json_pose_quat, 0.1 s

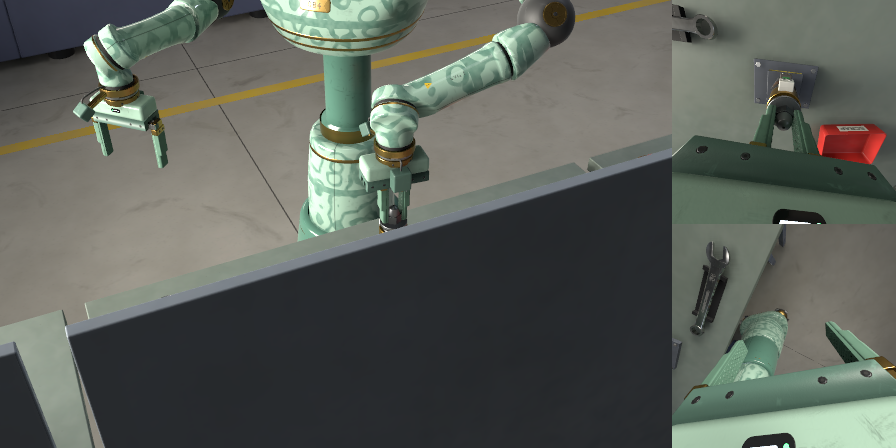R 379 -276 1091, 0 0 -100, 0 -100 0, 110. L 313 209 1031, 0 -1 -100, -62 78 0, 23. Base. Camera 1418 590 1927, -72 -32 -62, -38 92 -4
{"right": {"position": [0.379, -0.276, 1.091], "rotation": [0.001, -1.000, 0.000, 0.000], "gripper": 0.110}, "left": {"position": [0.313, 0.209, 1.031], "rotation": [0.001, 0.329, -0.944, 0.002], "gripper": 0.023}, "base": [0.000, 0.000, 0.000]}

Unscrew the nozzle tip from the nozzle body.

{"left": {"position": [0.313, 0.211, 1.030], "rotation": [0.000, 0.544, -0.839, 0.002], "gripper": 0.011}}
